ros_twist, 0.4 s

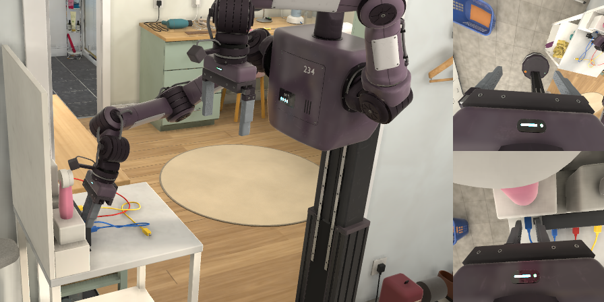R 613 -249 110, 34 -5 -94, -16 -99 0, 28. L 518 179 528, 0 0 -100, 0 -100 0, 110. Base. Camera 1254 1079 968, -58 -71 -40, -79 61 7

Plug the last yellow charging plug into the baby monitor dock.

right_twist: {linear: {x: -0.039, y: -0.001, z: 0.055}, angular: {x: -0.02, y: -0.01, z: 0.20}}
right_gripper: {position: 0.031}
left_twist: {linear: {x: 0.001, y: 0.000, z: -0.001}, angular: {x: 0.00, y: 0.00, z: 0.00}}
left_gripper: {position: 0.110}
cmd_vel: {linear: {x: 0.000, y: 0.000}, angular: {z: 0.000}}
